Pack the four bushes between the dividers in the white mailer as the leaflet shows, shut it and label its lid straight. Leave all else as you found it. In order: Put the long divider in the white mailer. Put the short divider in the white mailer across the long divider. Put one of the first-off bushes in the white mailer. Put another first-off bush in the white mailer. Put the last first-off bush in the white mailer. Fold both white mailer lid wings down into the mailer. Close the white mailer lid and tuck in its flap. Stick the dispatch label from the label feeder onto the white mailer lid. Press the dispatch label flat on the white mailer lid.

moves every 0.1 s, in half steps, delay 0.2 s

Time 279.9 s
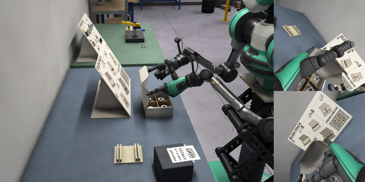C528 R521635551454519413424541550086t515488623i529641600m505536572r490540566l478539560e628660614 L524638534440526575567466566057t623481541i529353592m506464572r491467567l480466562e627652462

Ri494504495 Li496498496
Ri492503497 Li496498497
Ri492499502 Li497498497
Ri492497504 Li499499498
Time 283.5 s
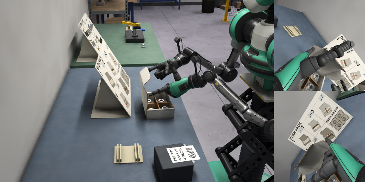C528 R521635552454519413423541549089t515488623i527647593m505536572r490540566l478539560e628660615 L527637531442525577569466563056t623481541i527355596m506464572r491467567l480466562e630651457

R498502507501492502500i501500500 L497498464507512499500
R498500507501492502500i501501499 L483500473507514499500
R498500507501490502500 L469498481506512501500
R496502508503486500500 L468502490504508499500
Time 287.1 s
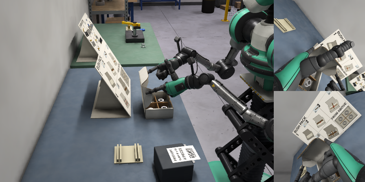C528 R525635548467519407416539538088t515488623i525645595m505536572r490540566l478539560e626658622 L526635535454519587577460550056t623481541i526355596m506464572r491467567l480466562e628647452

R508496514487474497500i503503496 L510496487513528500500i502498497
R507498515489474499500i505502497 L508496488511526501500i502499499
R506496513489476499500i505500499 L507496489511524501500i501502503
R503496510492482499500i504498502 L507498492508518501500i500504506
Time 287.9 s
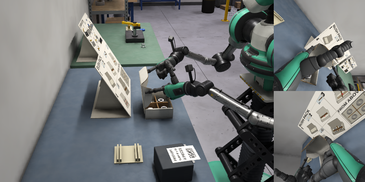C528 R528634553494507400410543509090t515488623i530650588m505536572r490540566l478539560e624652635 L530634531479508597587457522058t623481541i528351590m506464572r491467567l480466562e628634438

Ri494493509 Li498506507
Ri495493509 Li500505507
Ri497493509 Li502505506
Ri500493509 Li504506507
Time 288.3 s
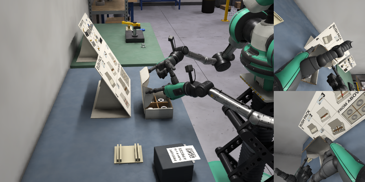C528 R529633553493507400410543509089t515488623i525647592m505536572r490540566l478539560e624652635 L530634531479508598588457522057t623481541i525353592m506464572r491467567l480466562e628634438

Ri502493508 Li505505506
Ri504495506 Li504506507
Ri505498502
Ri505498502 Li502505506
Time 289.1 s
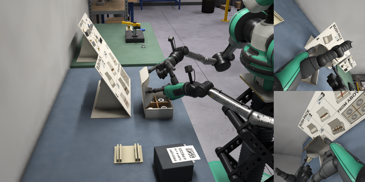C528 R529634553493508401410543509089t515488623i530647593m505536572r490540566l478539560e624652635 L530634531480507598587456522057t623481541i529354594m506464572r491467567l480466562e628634438

Ri495493508 Li497504505
Ri495495506 L504500505i499501502
R505500496i497497504 L507500505i501500499
R509500495499496498500i499497504 L508500507502504499500i503500499
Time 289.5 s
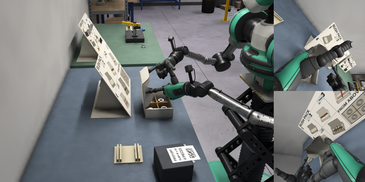C528 R529633553494507400410543509088t515488623i526646594m505536572r490540566l478539560e624652635 L530634531480508598588457522057t623481541i525354594m506464572r491467567l480466562e628634438

R513500494499494498500i501497504 L511500504i504502502
R515502493500494497500i503497504 L514500504500506497500i504506507
R519502492499494496500i504497505 L518500506500506497500i503506507
R522504492499494496500i504496505 L521500506500506497500
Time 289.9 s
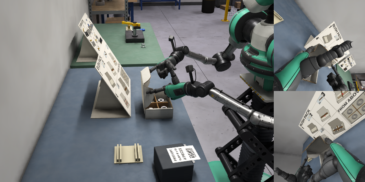C528 R530633553495507400410543508089t515488623i526647592m505536572r490540566l478539560e625652636 L532634531480507598588456521058t623481541i527352590m506464572r491467567l480466562e629634437

R525504496499492496500i502494508 L522500508502508496500i500504506
R524504498499492496500i499493509 L522502505502508496500i498502504
R523504500499492496500i495493509 L523504502500508497500i496502503
R521506501501492494500i492495507 L523506502500508497500i493505507
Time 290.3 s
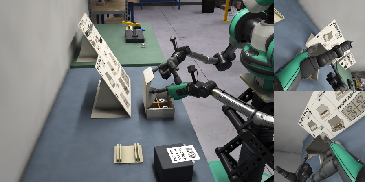C528 R533634553497508400411545506089t515488623i531648591m505536572r490540566l478539560e627651637 L535634531483507598587454518057t623481541i530352591m506464572r491467567l480466562e630632435

R520506499501492494500i491495506 L521508501501508494500i493505507e504482486
R520508499499492496500i492496505 L518510501i493505507
R518510501498492494500i493498502 L517510502501506494500i495505506
R516508500i497499501 L514510504502508496500i499502502
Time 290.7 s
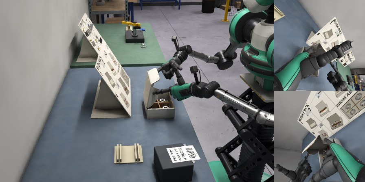C528 R538635554501508400412548503088t515488623i525646595m505536572r490540566l478539560e630650640 L540635531487508599586452515057t623481541i526353593m506464572r491467567l480466562e633628432

R514506501499494496500i503502497 L512506506502506496500i504499499
R511504501i508501498 L510504502i506500500
R507504502i508500499 L507502502500504497500i506502502
Ri508496504 L504500502i505502502
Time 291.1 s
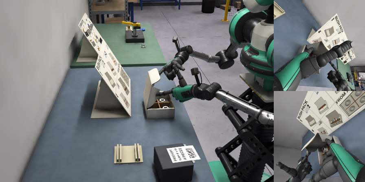C528 R541636554505507400413550499089t515488623i524647592m505536572r490540566l478539560e631650641 L543637531490508599586450512057t623481541i526353592m506464572r491467567l480466562e634627431

Ri505492509 Li502503504
Ri500494508 Li498506507
Ri495495506 Li493505507
Ri492497505 Li493505507
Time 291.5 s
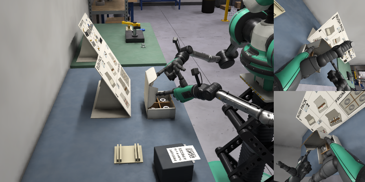C528 R542637555505507400414551499088t515488623i533645594m505536572r490540566l478539560e632650641 L543637531491508599585449511057t623481541i532353592m506464572r491467567l480466562e633627431

Ri492497505 Li493505506
Ri492497504 Li494500500
Ri493499500 Li497497497
Ri500503496 Li502497497
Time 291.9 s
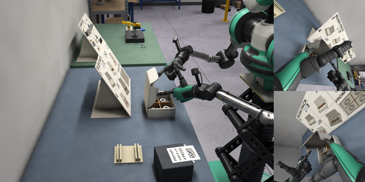C528 R542637555505507400414550499087t515488623i525643598m505536572r490540566l478539560e632650641 L543637531491508599585449511054t623481541i524359600m506464572r491467567l480466562e633627431

Ri505503496 Li505498497
Li504498497
Ri504503496 Li503498498
Ri502503496 Lt489513530i499531524m499482537r500495499l499497499
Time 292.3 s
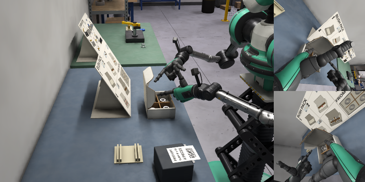C528 R542637554506507400414550499086t515488623i524641600m505536572r490540566l478539560e631650641 L543637531492507599585449511056t623481541i525356597m506464572r491467567l480466562e633627431

Lt468524556i498536528m500431553
Lt439528567
Lt414519552i499514508l500499500
Lt427508527i499507503m501483499r499498500l500499500
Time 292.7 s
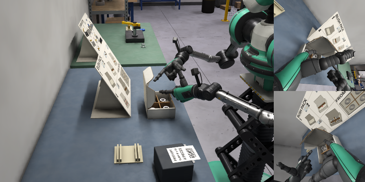C528 R542637554506507400414550499086t515488623i526641600m505536572r490540566l478539560e631650641 L543637531492507599585449511080t604500584i525384619m505426623r491463566l479464561e633627431

hold
Ll500499500
Lt492499500r500499500
Ll500499499
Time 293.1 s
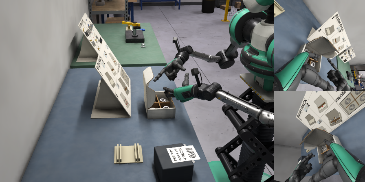C528 R542637554506507400414550499086t515488623i526641600m505536572r490540566l478539560e631650641 L543637531492507599585449511096t521513623i524394624m506394625r490461566l479462561e633627431

Rt500504501i498472521m499518537
Rt499500500i498465524m501570553
Rt500499500
hold
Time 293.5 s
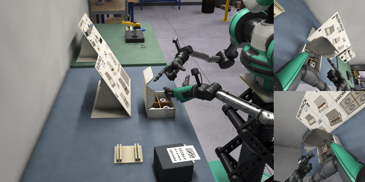C528 R542637554506507400414550499079t515490624i525626613m505541595r490540566l478539560e631650641 L543637531492507599585449511096t516513623i524394624m506394625r490460566l479461560e633627431

Rm501516499
hold
hold
hold
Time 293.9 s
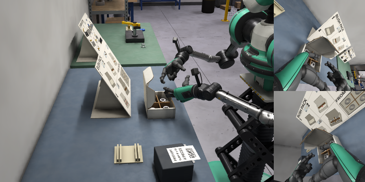C528 R542637554506507400414550499096t515488623i524605625m506606625r490540566l478539560e631650641 L543637531492507599585449511096t515513623i524394624m506394625r490460566l479461560e633627431

hold
R493496508503502497500t500506501i500498500m500498500 L494496492499496498500t500495501i500505501m500503500
R483490517505506493500t500512501i500492501m500492500 L486490480498494494500t500489501i500512501m500508500
R471482528508508491500t500515501i500488500m500487500 L476484468494490489500t500485501i500515501m500513500
R464478535510510490500t500513500i500493499m500487500 L469480461492488486500i500513500m500513500
R459478538511512488500t500507500i500496498m500488500 L463480458490488485500i500505500m500513500
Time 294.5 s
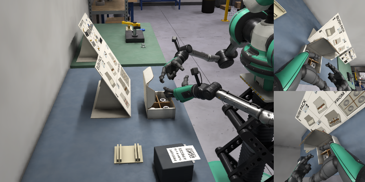C528 R540636556504508400415552501093t515494624i524599626m506603625r490540566l478539560e630649642 L542636529490508599584448513094t515508623i524400625m506397625r490460566l479461560e633626430

R456480538513514487500t500506500i500495499m500495500 L460478457490488485500i500505500m500505500
R455480539513514487500i500496500m500495500 L460476457490486485500t499499498i500504500m500505500
R455478536513512487500i500495500m500496500 L463476458490486485500t499497499i500504500m500504500
R454478532513514484500t500502500i500499500m500499500 L462478459489484483500t500498500i500501500m500500501
